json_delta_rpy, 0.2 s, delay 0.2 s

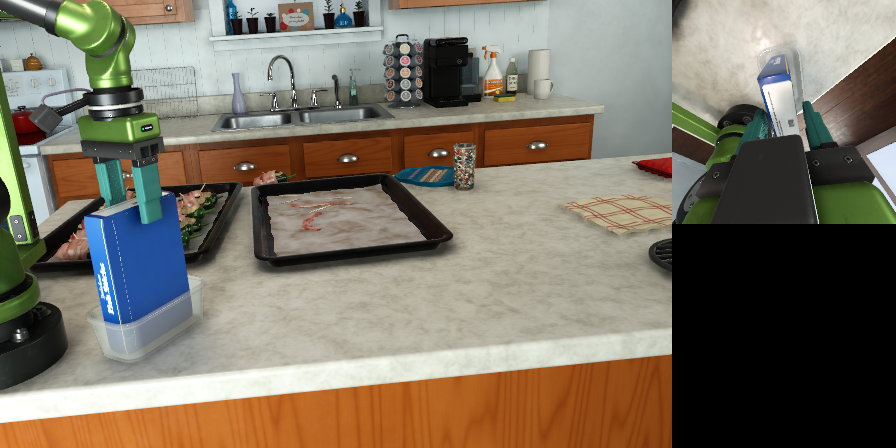R 199 28 1124, 0 0 -100, 82 -57 0, 52. Camera 409 -725 1335, 6 95 -32, 99 -9 -6

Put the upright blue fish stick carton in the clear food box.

{"arm": {"position": {"x": 0.0, "y": 0.0, "z": 4.9}, "grip": 0.69}}
